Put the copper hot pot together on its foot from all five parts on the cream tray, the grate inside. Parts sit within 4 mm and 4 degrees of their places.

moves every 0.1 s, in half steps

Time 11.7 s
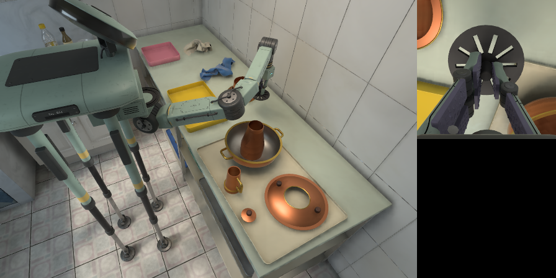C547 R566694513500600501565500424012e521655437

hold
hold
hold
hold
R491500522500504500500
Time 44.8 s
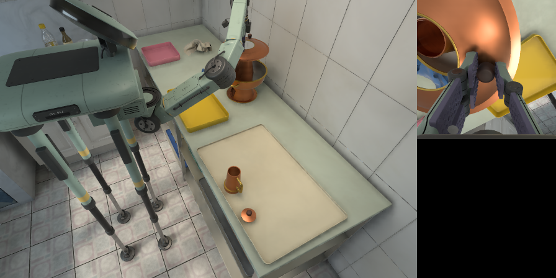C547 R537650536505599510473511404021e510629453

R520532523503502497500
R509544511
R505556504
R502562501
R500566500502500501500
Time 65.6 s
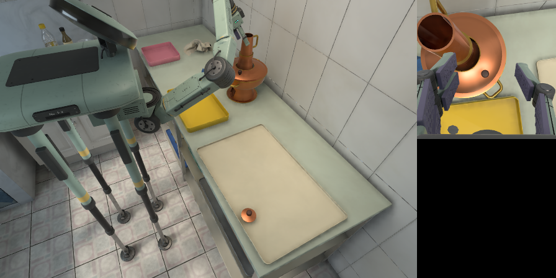C547 R540638536547587514527500404072e509628451

R497534373499526502500
R496536370497526501500
R495538372497526501500
R496538377497526501473
R497542375499526502500e473512390
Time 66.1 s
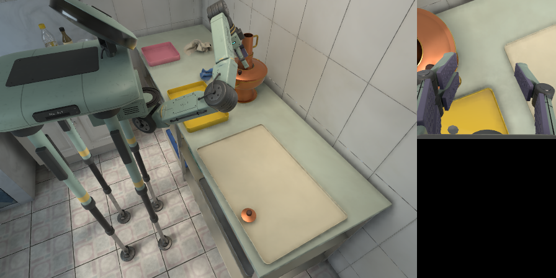C547 R539647503550587503505500400068e510634423

R496544377499526502500e462510391
R496548377497526501500e459516394
R497552381497526501500e445510398
R496556383499526502500e440514400
R495556380499526502500e434520405
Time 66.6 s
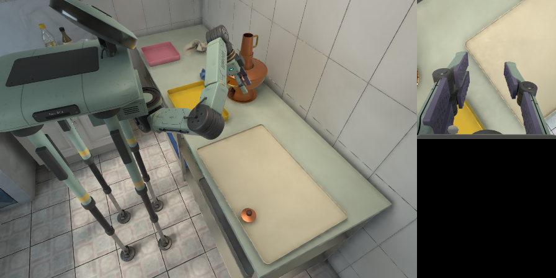C547 R537661470549587491482500402045e497638394

R496556383500524500500e424516412
R497556386498526499500e425522419
R497554387497526501500e429528428
R498556384499526502500e412516434
R496558383500524500500e408518441
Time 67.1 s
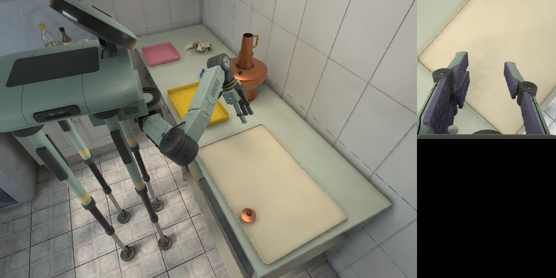C547 R537676440546586480459500409045e476644373

R494556384498524499500e419534444
R495558385498526499500
R497556386498526499500e419532459
R497554387498524499500e413510471
R494556384498524499500e417514477
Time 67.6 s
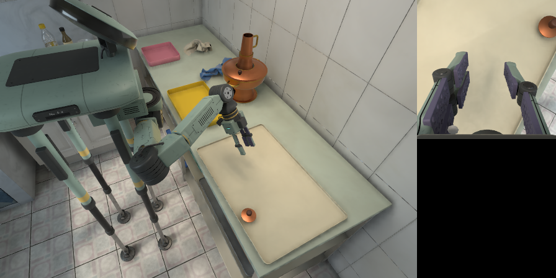C547 R535691409541586469440500420045e453651361

R494556384500526500500
R494558384500526500500
R497556387498524499500
R497556387498524499500
R497554392498524499500
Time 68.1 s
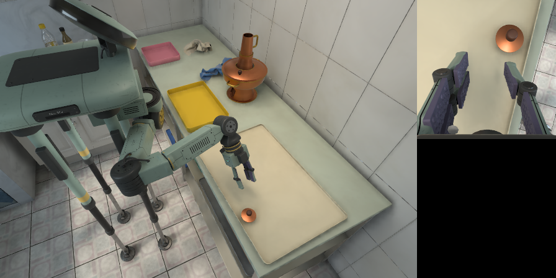C547 R534706379533586461424500436045e437660357

R496548404498522499500
R497536425499516497500
R498522453499510497500
R500510479
hold
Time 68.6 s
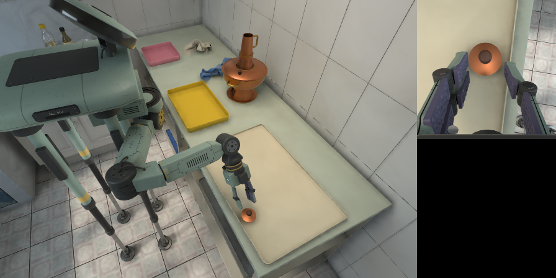C547 R533713365529585457417500444045e432665356

hold
R506512494499500502487
R511528487
R514538483e508526496
R514538482
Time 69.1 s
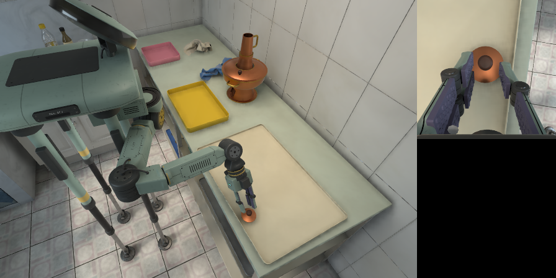C547 R535719362528585457417499444032e433667356

R512534483
R509526486
R504512493
R501504498
hold
R500500500500500500468
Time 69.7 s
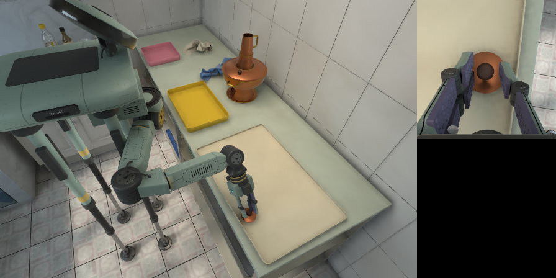C547 R537724359529585456417499444032e434671355

hold
hold
hold
hold
hold
